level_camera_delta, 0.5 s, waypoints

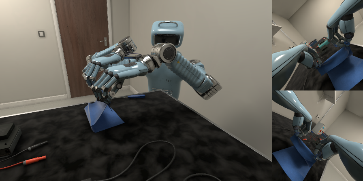R -155 218 576, -15 97 -18, -63 -23 -74, 0, tips 16 78 125, 24 92 126, 6 93 127, -11 90 123, -28 93 106. L -94 218 462, -22 97 -10, 89 24 39, 0, tips 17 -86 123, 24 -94 126, 6 -98 126, -11 -95 122, -28 -98 106. Camera 334, 0 38 92, 100 -1 0

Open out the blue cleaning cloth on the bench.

R520400490482511517501t502511496i499494498m500497499r500501500l500501500 L500400480491510522501t501497498i499503499m500502499r500500500l500500500
